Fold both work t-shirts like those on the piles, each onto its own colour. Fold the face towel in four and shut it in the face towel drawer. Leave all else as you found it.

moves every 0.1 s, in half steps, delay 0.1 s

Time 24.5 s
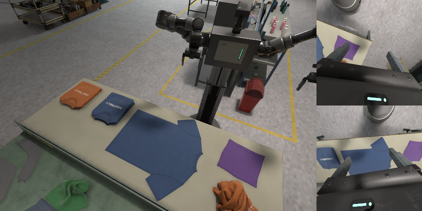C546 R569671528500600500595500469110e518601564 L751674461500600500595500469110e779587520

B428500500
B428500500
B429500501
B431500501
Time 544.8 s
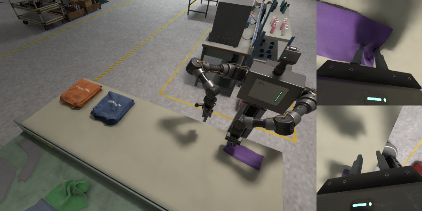C546 R601762467500600500499500600040e572668515 L653796424506600495418508556029e695695402

L507508496
L507508496499500498496
L507508496
L507508496499500498494
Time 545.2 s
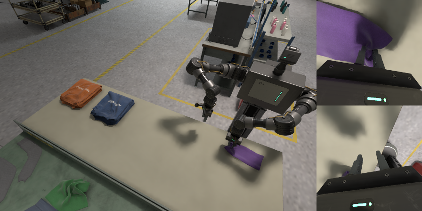C546 R601762467500600500499500600040e572668515 L654796424507600494418509556018e695695402

L508508494
L507508496499500496492
L506508494
L506508494
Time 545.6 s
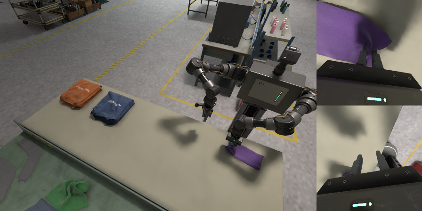C546 R601762467500600500499500600040e572668515 L655796423508600494418510556016e695695402

L507508493499500498500
L508508494498500497492
L508508494
L506508494499500498493
